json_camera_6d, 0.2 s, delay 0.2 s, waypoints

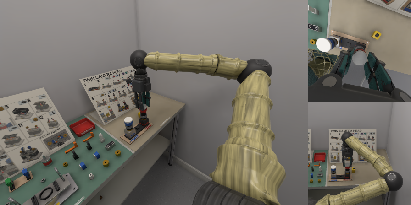R -62 10 643, 1 86 51, 61 -41 68, 39. Base. Head -41 31. Camera 493, 0 -86 -51
{"arm": {"position": [-0.062, 0.010, 0.643], "rotation": [-0.792, -0.303, 0.531, 0.611, -0.408, 0.679], "gripper": 0.039}, "base": [0.000, 0.000, 0.000], "head": [-0.723, 0.536]}

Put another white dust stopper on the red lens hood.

{"arm": {"position": [-0.062, 0.016, 0.647], "rotation": [-0.788, -0.309, 0.533, 0.616, -0.410, 0.672], "gripper": 0.033}, "base": [0.000, 0.000, 0.000], "head": [-0.722, 0.537]}
